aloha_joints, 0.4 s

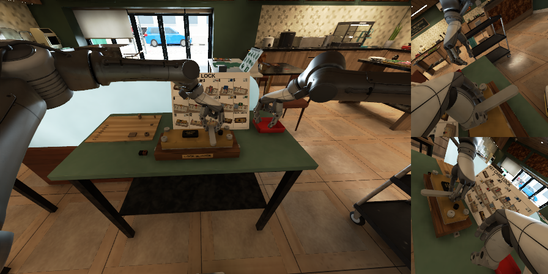R joints 95 88 -83 125 92 -51 27, 595 -267 151, 0 0 -100, 82 57 0, 33, tips 15 26 134, 26 75 135, 7 76 135, -11 44 71. L joints 104 41 -85 93 127 -52 -23, 611 -59 119, -8 3 -100, -2 100 3, 18, tips 16 -32 134, 26 -65 135, 7 -66 135, -12 -46 60. Torso joints 530. Base. Camera 142 -6 441, 79 -4 -62, -6 -100 0
[1.823, 0.718, -1.481, 1.617, 2.216, -0.908, -0.403, 0.17, 0.016, -0.032, 0.134, 0.026, -0.065, 0.135, 0.007, -0.066, 0.135, -0.012, -0.046, 0.060, 1.656, 1.533, -1.441, 2.187, 1.599, -0.882, 0.476, 0.32, 0.015, 0.026, 0.134, 0.026, 0.075, 0.135, 0.007, 0.076, 0.135, -0.011, 0.044, 0.071, 0.530, 0.000, 0.000, 0.000]

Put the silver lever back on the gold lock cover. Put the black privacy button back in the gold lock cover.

[1.822, 0.719, -1.478, 1.612, 2.217, -0.912, -0.408, 0.19, 0.015, -0.031, 0.134, 0.026, -0.067, 0.135, 0.007, -0.067, 0.135, -0.011, -0.046, 0.060, 1.656, 1.534, -1.441, 2.188, 1.599, -0.882, 0.477, 0.34, 0.014, 0.026, 0.134, 0.026, 0.077, 0.135, 0.007, 0.077, 0.135, -0.011, 0.044, 0.071, 0.530, 0.000, 0.000, 0.000]
